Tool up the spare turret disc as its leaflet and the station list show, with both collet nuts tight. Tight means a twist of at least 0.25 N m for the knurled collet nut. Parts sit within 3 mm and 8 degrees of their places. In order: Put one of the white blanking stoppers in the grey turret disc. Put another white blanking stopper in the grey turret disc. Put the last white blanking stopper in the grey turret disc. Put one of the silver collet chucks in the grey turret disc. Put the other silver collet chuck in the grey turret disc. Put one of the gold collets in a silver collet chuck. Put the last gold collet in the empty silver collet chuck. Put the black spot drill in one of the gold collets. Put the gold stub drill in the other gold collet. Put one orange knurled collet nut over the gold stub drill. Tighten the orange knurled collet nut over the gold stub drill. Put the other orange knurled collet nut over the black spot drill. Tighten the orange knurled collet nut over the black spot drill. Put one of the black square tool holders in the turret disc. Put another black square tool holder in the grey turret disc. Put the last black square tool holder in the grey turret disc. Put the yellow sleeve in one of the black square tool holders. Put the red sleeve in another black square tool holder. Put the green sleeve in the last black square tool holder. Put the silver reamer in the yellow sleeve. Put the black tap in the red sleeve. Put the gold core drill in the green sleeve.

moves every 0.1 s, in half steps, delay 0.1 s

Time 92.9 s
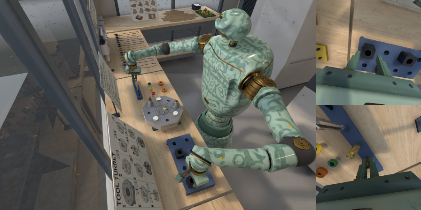C547 R450694500500600500400500506009e513642536 L535683309500600500472500596048e607616308

R502446500
R503416497
R508398494
R518390484
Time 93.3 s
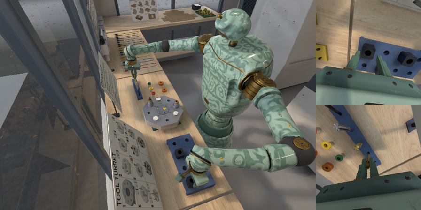C547 R450681500500600500400500506009e512638537 L535683309500600500472500596048e607616308

R531394470
R550410452
R565432437
R576462425
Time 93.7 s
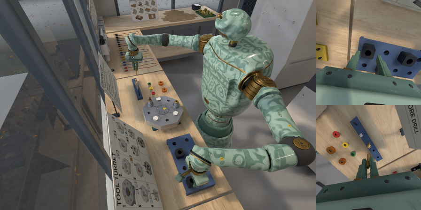C547 R458661492499600501400499506009e510626538 L535683309500600500472500596048e607616308

R582484418
R584496417
R584498417
R585500415
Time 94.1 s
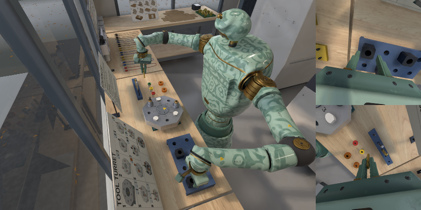C547 R475658476499600501400499506009e509621537 L535683309500600500472500596048e607616308

R585500415e481492457
R587500415e479494448
R587500415
R585500415
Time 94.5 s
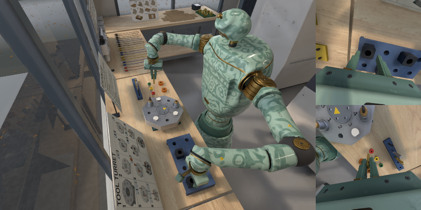C547 R492658458499600501400499506009e506619529 L535683309500600500472500596048e607616308

R585500415
R587500415
R585500415e489486411
R584504417e494492408
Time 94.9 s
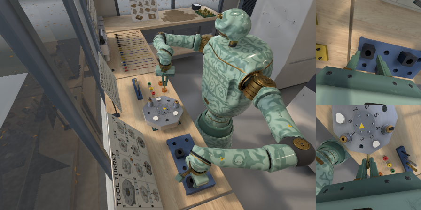C547 R510658440500600501400499506009e502614513 L535683309500600500472500596048e607617308

R579508421e498498407
R563516438
R542520458
R523514481
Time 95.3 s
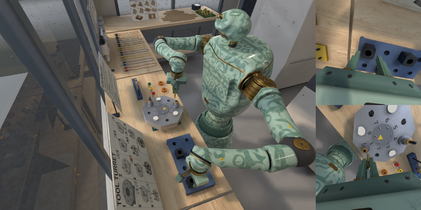C547 R525660426500600502400499506009e501613494 L535683309500600500472500596048e607617308

hold
hold
hold
R501508496500500498500
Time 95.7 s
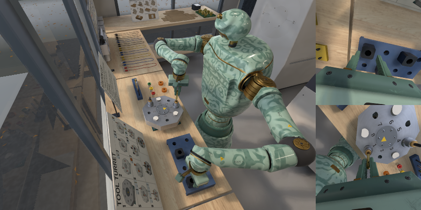C547 R526662424500600501400500506009e502614492 L535683309500600500472500596048e607617308

R501514494
R501518496
R500516500
R502510502
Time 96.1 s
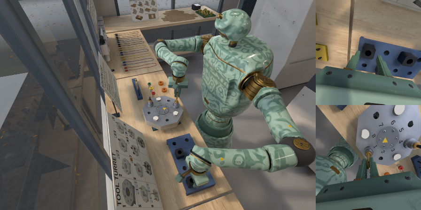C547 R526664423501600501400501506009e502617491 L535683309500600500472500596048e607617308

hold
hold
R500504502
R499498504500500500500
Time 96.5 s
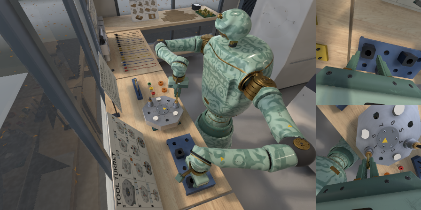C547 R526664423501600501400501506009e502617491 L535683309500600500472500596048e607617308

R499504504
R502508502
R502506502
hold
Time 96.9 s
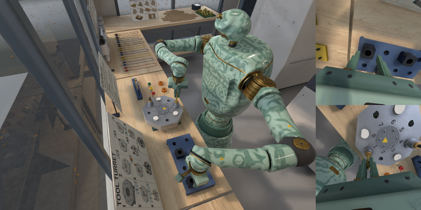C547 R526666424501600501400501506009e501617491 L535683309500600500472500596048e607617308

hold
hold
R500510500
R500522500
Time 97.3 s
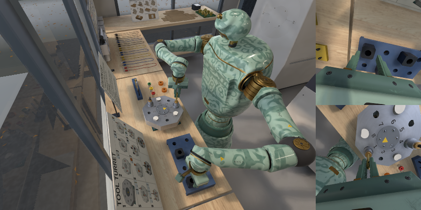C547 R526666424501600500400500506009e501618492 L535683309500600500472500596048e607617308

R502528500
R502526500e502530500
R502526500
R500524500
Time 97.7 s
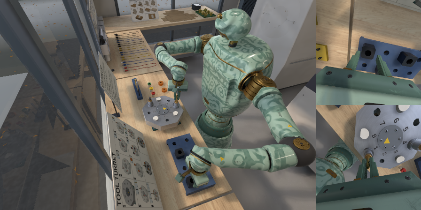C547 R526672424501600501400501506009e502622492 L535683309500600500472500596048e607616308

R500516502
hold
hold
R500504502502500500539
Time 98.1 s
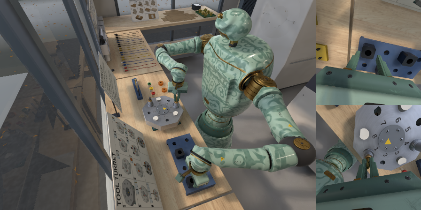C547 R526674424501600500400501506009e502625492 L535683309500600500472500596048e607616308

hold
R500504502500500500500
R502500500
R502484500
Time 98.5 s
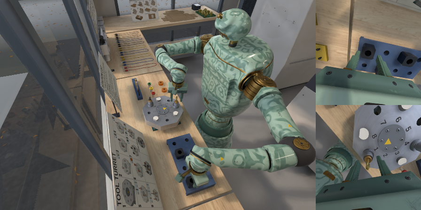C547 R526675424501600500400501506048e502626492 L535683309500600500472500596048e607616308

R502458500
R496454520500490500500
R486472552500470500500
R476498581500452500500e498526582
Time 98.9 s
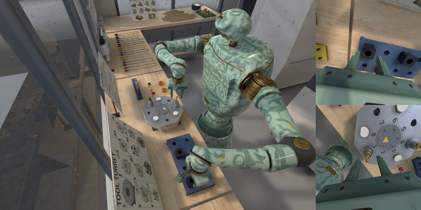C547 R526668427501600500400501500048e501620493 L535683309500600500472500596048e607616308

R472522598500442500500e506552602
R470536608502438500500e518562613
R469540610502436500500e529562615
R469540610502436500500e542560614
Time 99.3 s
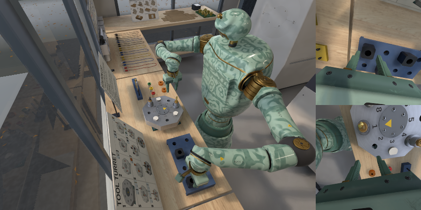C547 R519672447501600500409500458048e503629514 L535683309500600500472500596048e607616308

R467542609502436500500
R467542609502436502500
R469542610502436502500
R469542612502436502500
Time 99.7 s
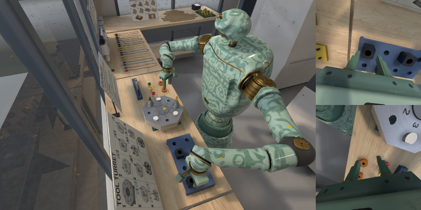C547 R512681470501600499438500422048e514641538 L535683309500600500472500596048e607617308

R469542612504436501500e585520587
R469542610504436501500e583510576
R470542606502438502500
R474544588502448502500
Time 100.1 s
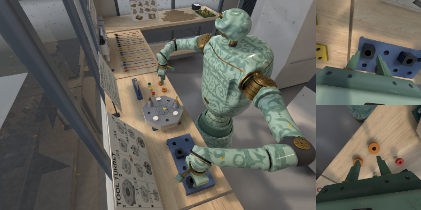C547 R506690493501600500480500402048e531645557 L535683309500600500472500596048e607616308

R482542564502462502500
R490532537502478500500
R496514516
hold
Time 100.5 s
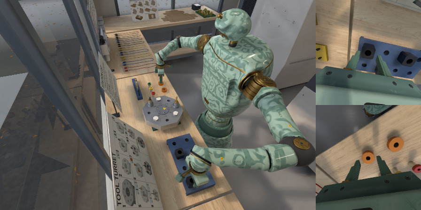C547 R502698505500600500504500400048e541643566 L535683309500600500472500596048e607616308

R500500500500500502500
hold
R502500500500500500500
R502508500500500500513
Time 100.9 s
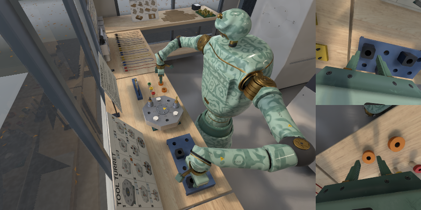C547 R502698505500600500505500400048e542643566 L535683309500600500472500596048e607616308

R500522498
R500532498
R500536498
R500526500
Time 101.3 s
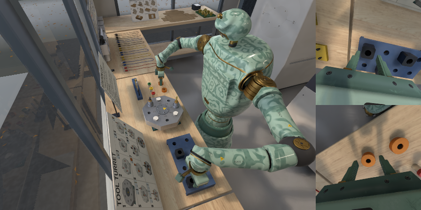C547 R502703505500600500505500400061e542645565 L535683309500600500472500596048e607616308

R502512500500500500500
hold
hold
hold
R500498500500500500460
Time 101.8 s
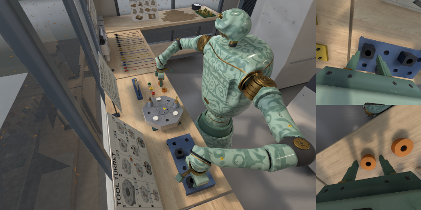C547 R502706505500600500505500400061e543647565 L535683309500600500472500596048e607616308

R500498500500500500460
R500500500500500500460
R500500500500500500490
R503488497500498500490
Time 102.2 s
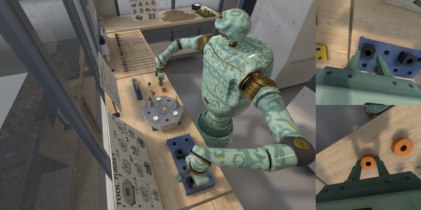C547 R502706505500600500505500400040e543647565 L535683309500600500472500596048e607616308

R504466491500494500490
R508444473500482500500
R515432450500466500500
R523432427500452500500
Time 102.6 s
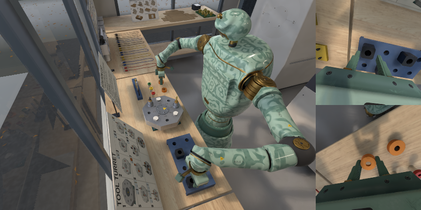C547 R503699502500600500511500401040e540646564 L535683309500600500472500596048e607616308

R526438414500444500500
R529444406500438498500
R530448404500436498500
R530448404500436500500
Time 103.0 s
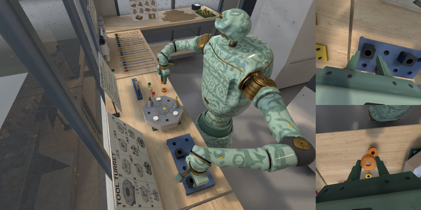C547 R508686485500600500549500413040e527648553 L535683309500600500472500596048e607616308

R530448402500436500500
R530448402498436498500e429456406
R530450404498436498500e437444406
R530448404498438500500e449444400
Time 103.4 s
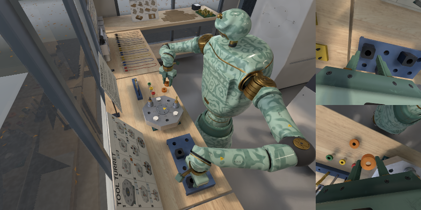C547 R514675464500600501584500445040e511642533 L535683309500600500472500596048e607617308

R532448403498438500500e460444397
R532450403498436500500e470444395
R530452402498434500500e481452393
R530462402498436500500e493466396
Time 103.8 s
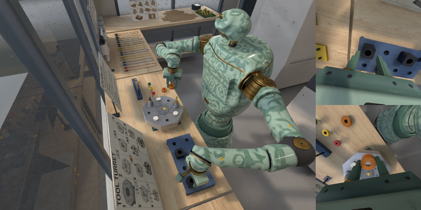C547 R521665444500600501599500489040e502629511 L535683309500600500472500596048e607616308

R530480404498438500500e502484400
R523506427498452500500
R510534463498476500500
R502540492
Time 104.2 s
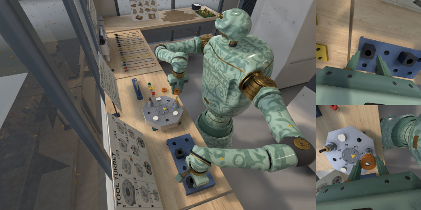C547 R526661425500600501595500532040e502625490 L535683309500600500472500596048e607616308

R500522502
hold
hold
hold
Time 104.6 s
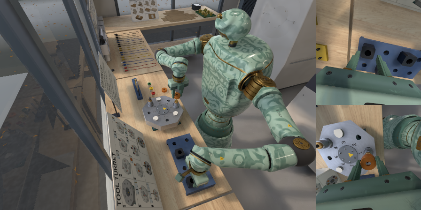C547 R526666424500600500594500535040e503631490 L535683309500600500472500596048e607616308

hold
hold
R500500502
hold
hold
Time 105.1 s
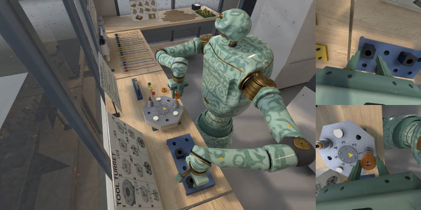C547 R526666424500600500594500535040e503631490 L535683309500600500472500596048e607616308

hold
R500504498498500498500
R501512496497500497500
R500524498
R500532500
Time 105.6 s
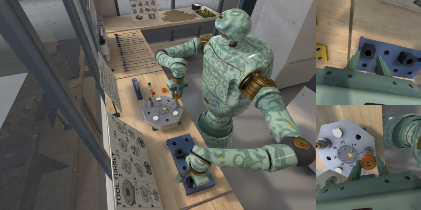C547 R526667424501600499594499535040e503633490 L535683309500600500472500596048e607616308

R500534500
R502534500
R502528500
R502522502
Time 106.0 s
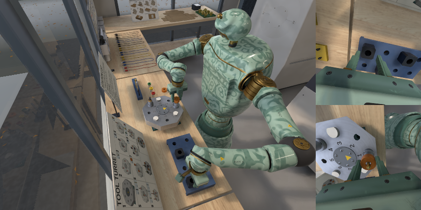C547 R526675424501600499594499535040e505640491 L535683309500600500472500596048e607616308

hold
R500504502
hold
hold
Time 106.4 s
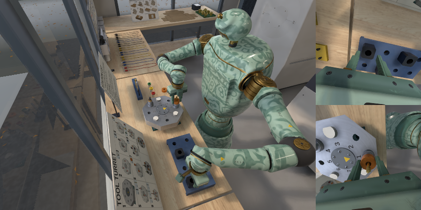C547 R526677424501600499594499535040e505642491 L535683309500600500472500596048e607616308

R500502502500550498500
R502500502500600498500e490470506
R502500502500620498500
R502500502503620497500
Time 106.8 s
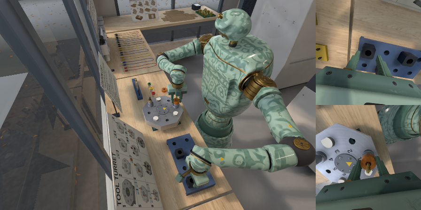C547 R526677423501600498600499500040e504639492 L535683309500600500472500596048e607616308

R502500502503620497500
R504500501501620496500e493458503
R504500501501620496500
R504500501501620496500
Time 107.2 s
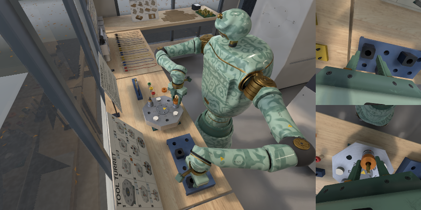C547 R526677424500600499563499423040e502629493 L535683309500600500472500596048e607616308

R504500501499622496500
R502500500499620496500e498466502
R502500500499620496500
R502500498499620496500
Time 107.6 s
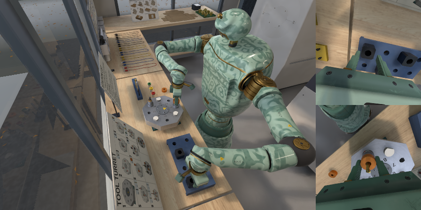C547 R526677424501600499479499402040e501620492 L535683309500600500472500596048e607616308

R502500498498620498500
R502500498500620498500
R502500500501620496500
R502500500501620496500
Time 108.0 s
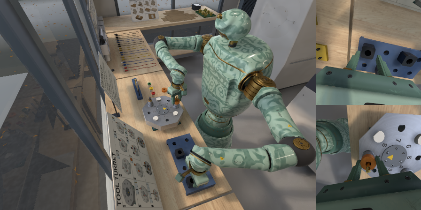C547 R526678424501600499411500455040e502610492 L535683309500600500472500596048e607617308

R502500500501620496500e508462492
R502500498501620496500
R502498498501620496500
R502498498501620494500
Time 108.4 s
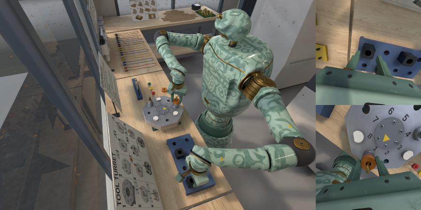C547 R526678424500600499409501541040e504601490 L535683309500600500472500596048e607617308

R502498498499618494500
R502498498499610496500
R502498498498570498500
R502498498498526498500
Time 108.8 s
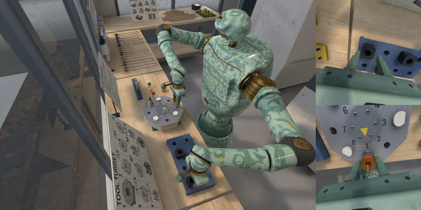C547 R526678424501600500472501596040e507591487 L535683309500600500472500596048e607617308

hold
hold
R502500498498500500513
hold
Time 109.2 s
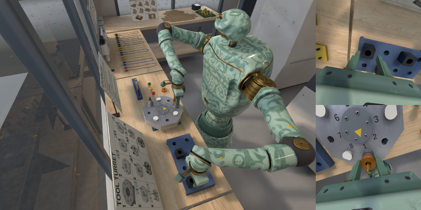C547 R526678424501600500483500599040e508590486 L535683309500600500472500596048e607617308

hold
hold
R500498502498472500500
R500498502500424500500
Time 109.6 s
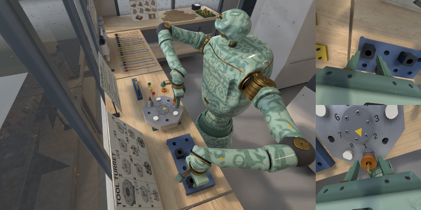C547 R526678423501600499484501599053e508590486 L535683309500600500472500596048e607617308

R500500502500392502500
R502500500500380502500
R502500500498378502500
R500500500497380503500e487550511
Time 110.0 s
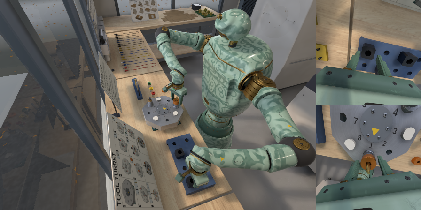C547 R526678424502600499424502565053e505598489 L535683309500600500472500596048e607617308

R500500500499380504500
R502500502500380502500
R502500500500380502500
R500500500499380504500e495548503
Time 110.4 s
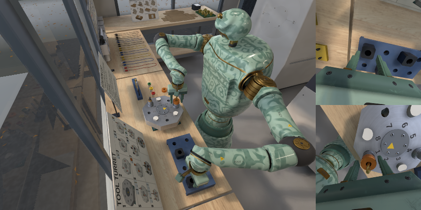C547 R526678424502600499402502482053e502608491 L535683309500600500472500596048e607616308

R500500500499378504500
R502500502500380502500
R502500502500380502500
R500500500498380502500
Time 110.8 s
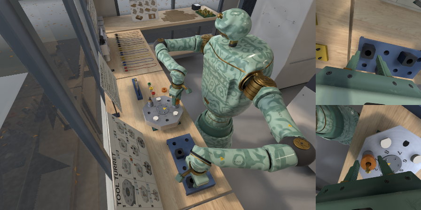C547 R526678424502600499453500412053e501617492 L535683309500600500472500596048e607616308

R500498500498380502500e502548502
R502498502499380504500
R502500502499380504500
R500500500500380502500e507546497
